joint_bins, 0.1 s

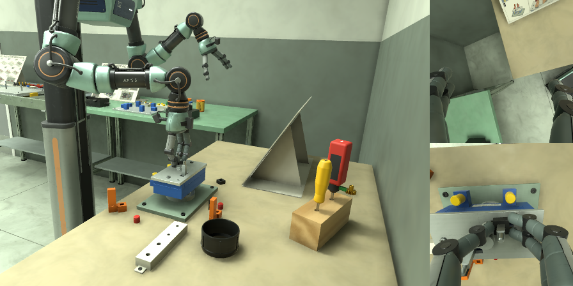R joints -12 16 105 16 -93 -64, 352 -312 110, 0 0 -100, 38 93 0, 18, tips 0 -18 145, 12 17 146, -12 17 146. L joints 1 10 134 10 -105 53, 462 260 340, 47 0 -88, -62 -71 -33, 126, tips 0 75 145, 12 -74 147, -12 -74 147. Torso joints 937. Base. Camera 453 -1171 418, 1 96 -28, 100 1 5

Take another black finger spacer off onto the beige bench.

128 129 131 129 125 129 6 128 128 128 128 128 128 128 128 128 128 128 128 128 128 128 255 128 128 128 128 128 128 128 128 128 128 128 128 128
